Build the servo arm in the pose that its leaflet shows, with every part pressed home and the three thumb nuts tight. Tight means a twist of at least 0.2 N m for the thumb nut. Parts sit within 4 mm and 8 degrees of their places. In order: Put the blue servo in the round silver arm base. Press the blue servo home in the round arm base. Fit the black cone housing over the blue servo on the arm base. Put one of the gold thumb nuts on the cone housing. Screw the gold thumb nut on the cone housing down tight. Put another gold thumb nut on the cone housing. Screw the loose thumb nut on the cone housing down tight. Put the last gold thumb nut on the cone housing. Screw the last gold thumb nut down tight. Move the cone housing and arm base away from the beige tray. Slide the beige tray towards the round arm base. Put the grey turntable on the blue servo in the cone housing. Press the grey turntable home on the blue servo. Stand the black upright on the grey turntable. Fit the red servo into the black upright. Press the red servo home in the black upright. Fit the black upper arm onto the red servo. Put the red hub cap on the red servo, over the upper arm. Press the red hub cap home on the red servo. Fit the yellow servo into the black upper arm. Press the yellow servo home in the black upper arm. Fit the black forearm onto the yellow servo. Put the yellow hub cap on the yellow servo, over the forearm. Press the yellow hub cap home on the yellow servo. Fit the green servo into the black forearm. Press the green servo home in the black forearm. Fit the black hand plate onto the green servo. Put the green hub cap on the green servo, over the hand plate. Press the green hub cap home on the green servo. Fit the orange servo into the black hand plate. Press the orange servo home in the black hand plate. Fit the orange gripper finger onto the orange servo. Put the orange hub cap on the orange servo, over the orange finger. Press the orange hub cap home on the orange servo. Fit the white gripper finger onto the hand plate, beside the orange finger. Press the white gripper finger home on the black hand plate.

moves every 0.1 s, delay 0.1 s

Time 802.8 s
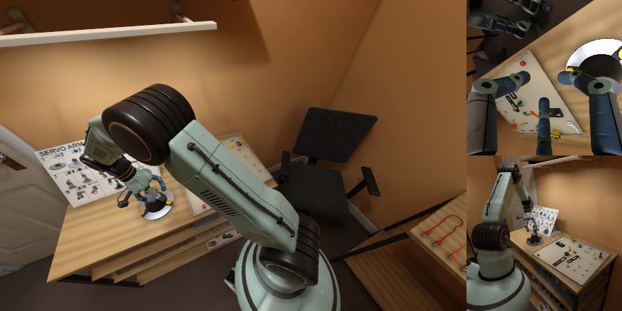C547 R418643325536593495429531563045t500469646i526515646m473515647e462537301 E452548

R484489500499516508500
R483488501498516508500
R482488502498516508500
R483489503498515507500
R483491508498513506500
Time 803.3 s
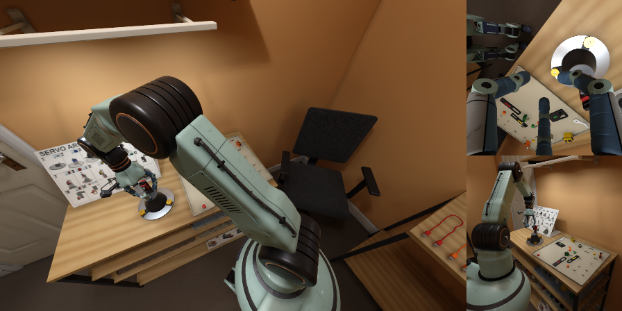C547 R408637325519597485447523582045t500469646i526515646m473515647e465534302 E452548

R483494515499511505500
R483501524499507504500
R484506529500504503500
R487510527500502501500
R491511521
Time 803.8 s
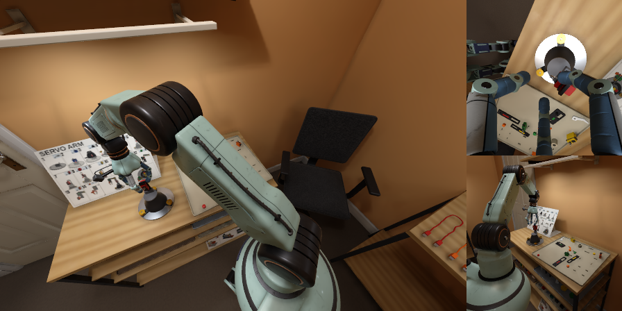C547 R398636334508598480460521589045t500469646i526515646m473515647e463540308 E452548

R495509512
R499506504
R500503501
hold
hold
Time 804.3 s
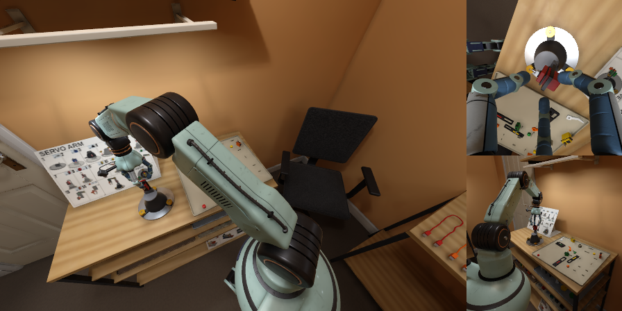C547 R396640340508598480461521589045t500469646i526515646m473515647e460546312 E452548

hold
R500503498
R500507496
R500512495500499500500
R500515495
R501513496
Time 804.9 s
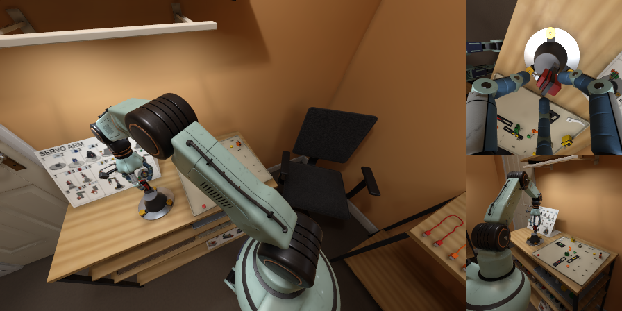C547 R396643339508598480460521589045t500469646i526515646m473515647e459546312 E452548

R501510498
R501505499
hold
hold
R499500501
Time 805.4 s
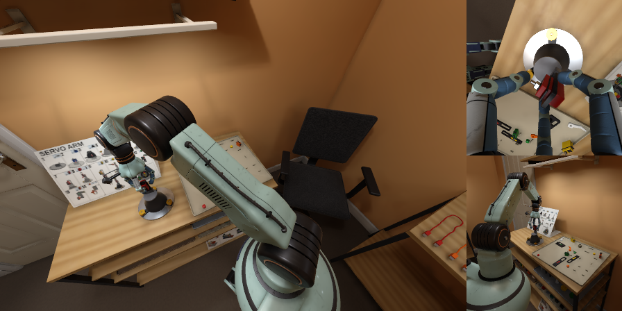C547 R396647338508598480460521589045t500469646i526515646m473515647e458547312 E452548

R499501502500501499500
R499501502
R499500503
R499500503498500499500
R499501503496500499500
